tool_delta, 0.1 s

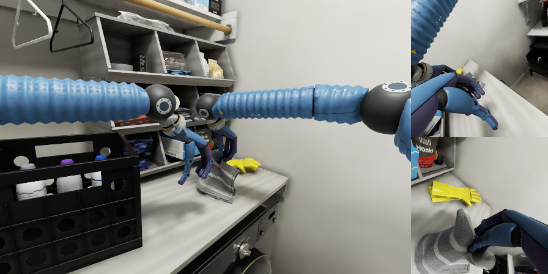R 78 287 788, -3 100 -2, 82 4 58, 3, tips 14 29 145, 23 47 143, 6 46 142, -10 38 135. L -26 259 555, 0 100 0, -78 0 -63, 58, tips 15 -5 144, 23 -78 142, 6 -78 142, -10 -79 138. Camera 432, 1 24 97, 100 -5 0

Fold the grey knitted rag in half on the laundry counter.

R500476473497500502497t504541492i494478488m499488493r500499500 L500500500500500500499t500499500i500500500m500500500r500500500
